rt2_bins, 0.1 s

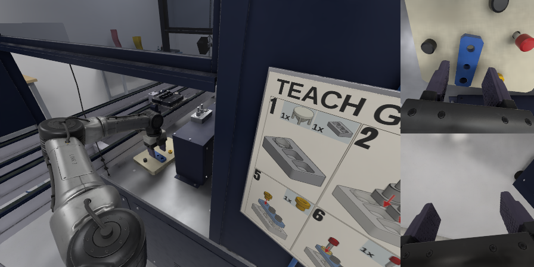R 221 -130 629, 0 0 -100, 0 100 0, 94. L 21 780 839, 0 0 -100, 71 70 0, 52. Base. Head 85 33. Camera 168 89 1377, 7 84 -54, 100 -9 0

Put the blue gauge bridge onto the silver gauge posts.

0 128 128 128 128 128 128 0 128 128 123 128 128 128 113 128 128 128 128 128
